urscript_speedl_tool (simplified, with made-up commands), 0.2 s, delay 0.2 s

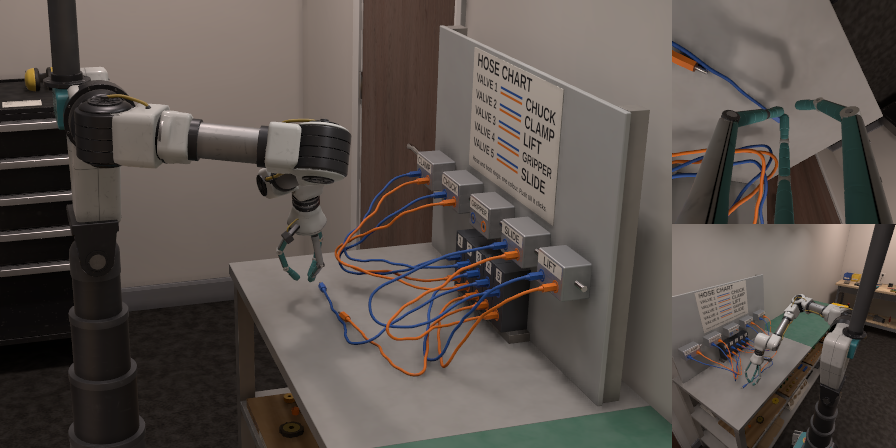R -55 972 2309, 2 95 32, -52 -26 82, 14, tips 0 -7 200, 23 13 199, -5 4 200. Base. Camera 1025, 0 34 94, 100 -1 0

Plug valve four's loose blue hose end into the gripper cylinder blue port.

speedl(in_tool([-0.069, -0.024, 0.013, 0.00, 0.03, -0.01]), a=5)
rq_move(235)
set_thumb([0.000, 0.000, 0.000])
set_index([0.000, 0.000, 0.000])
set_middle([0.000, 0.000, 0.000])
set_base([0.000, 0.000, 0.00])
